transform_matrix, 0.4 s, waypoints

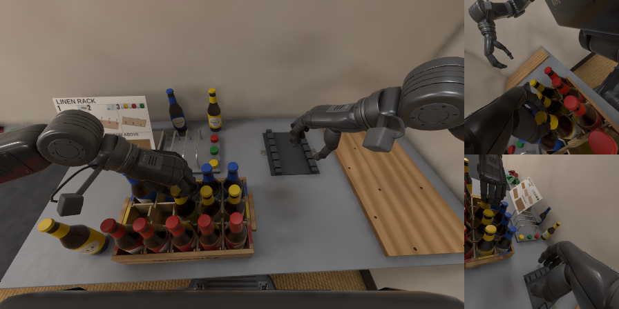R 348 -178 1101, 2 3 -100, 71 70 4, 43, tips 15 18 125, 21 76 125, 3 76 125, -13 76 121, -27 79 109. L 268 135 1032, 5 -4 -100, -5 100 -4, 18, tips 16 -30 124, 21 -63 125, 4 -64 125, -13 -59 122, -28 -62 109. Base. Head 0 52. Camera 71 0 1433, 61 0 -79, 0 -100 0
right matrix: -0.700 0.713 0.025 0.348 0.714 0.700 0.026 -0.178 0.001 0.036 -0.999 1.101; gripper: 0.043; thumb: 0.015 0.018 0.125; index: 0.021 0.076 0.125; middle: 0.003 0.076 0.125; ring: -0.013 0.076 0.121; little: -0.027 0.079 0.109
left matrix: -0.998 -0.045 0.054 0.268 -0.048 0.998 -0.042 0.135 -0.052 -0.045 -0.998 1.032; gripper: 0.018; thumb: 0.016 -0.030 0.124; index: 0.021 -0.063 0.125; middle: 0.004 -0.064 0.125; ring: -0.013 -0.059 0.122; little: -0.028 -0.062 0.109
base: 0.000 0.000 0.000
head: 0.001 0.900

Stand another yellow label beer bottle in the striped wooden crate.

right matrix: -0.701 0.713 0.025 0.348 0.714 0.700 0.026 -0.178 0.001 0.036 -0.999 1.101; thumb: 0.015 0.018 0.124; index: 0.021 0.075 0.125; middle: 0.004 0.076 0.125; little: -0.027 0.078 0.109
left matrix: -0.997 -0.046 0.056 0.268 -0.049 0.998 -0.043 0.136 -0.054 -0.046 -0.997 1.025; gripper: 0.004; thumb: 0.016 -0.044 0.120; index: 0.020 -0.057 0.123; middle: 0.005 -0.055 0.120; ring: -0.013 -0.060 0.122; little: -0.028 -0.063 0.109
head: -0.002 0.900
